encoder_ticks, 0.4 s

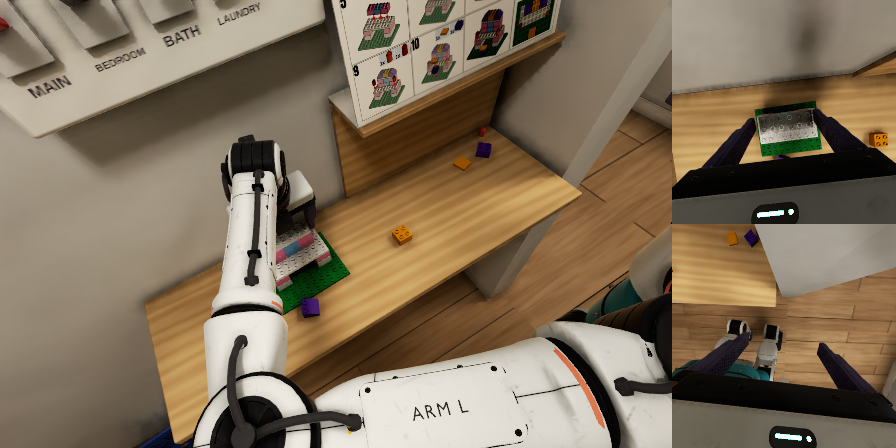R joints 118 52 -79 125 -56 106 -100, 299 -197 282, 0 0 -100, 0 -100 0, 128. L joints 98 79 -100 97 85 -75 26, 484 479 101, 25 4 -97, 14 -99 0, 107. Torso joints 287. Base. Camera 81 463 652, 56 -13 -82, -39 -91 -13
3387,2644,1148,3475,1407,3250,905,128,3164,2950,915,3152,3011,1196,2349,107,287,0,0,2048

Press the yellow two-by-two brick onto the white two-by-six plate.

3386,2645,1147,3476,1407,3249,905,128,3176,2948,928,3158,3016,1171,2353,67,287,0,0,2048
